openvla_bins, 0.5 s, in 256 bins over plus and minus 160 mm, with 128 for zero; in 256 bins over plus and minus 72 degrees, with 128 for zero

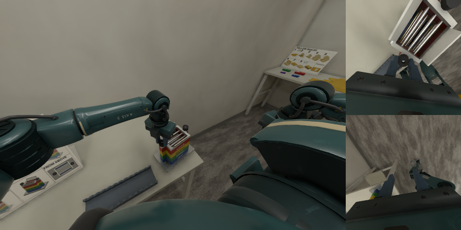R 336 112 414, 0 77 64, 38 59 -71, 50. L -48 117 501, 0 76 65, 88 30 -36, 27. Base. Head -32 40. Camera 577, 0 -77 -64

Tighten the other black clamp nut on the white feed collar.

128 128 128 128 128 128 116 128 128 128 128 204 193 54 128 128 128 128 128
